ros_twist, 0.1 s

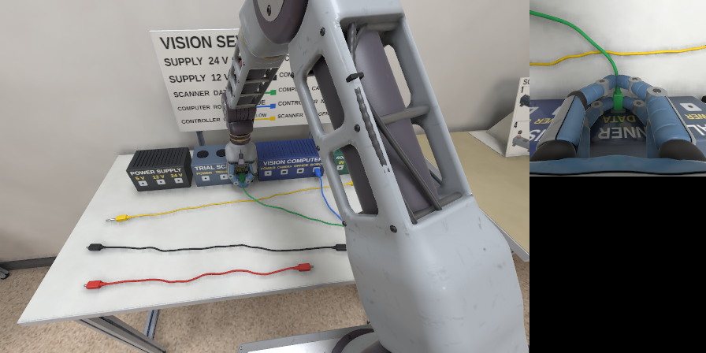R 819 190 887, -8 3 -100, -1 100 3, 0, tips 18 -7 148, 18 4 145, -18 12 146, -18 -13 145. Base. Head -7 43. Camera 291 180 1392, 73 -9 -68, -12 -99 0

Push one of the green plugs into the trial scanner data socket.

twist: {linear: {x: -0.013, y: 0.001, z: 0.000}, angular: {x: 0.00, y: 0.00, z: 0.00}}
gripper: {position: 0.000}
thumb: {thumb_x: 0.000, thumb_y: 0.000, thumb_z: 0.000}
index: {index_x: 0.000, index_y: 0.000, index_z: 0.000}
middle: {middle_x: 0.000, middle_y: 0.000, middle_z: 0.000}
ring: {ring_x: 0.000, ring_y: 0.000, ring_z: 0.000}
cmd_vel: {linear: {x: 0.000, y: 0.000}, angular: {z: 0.00}}
head: {pan: 0.00, tilt: 0.00}
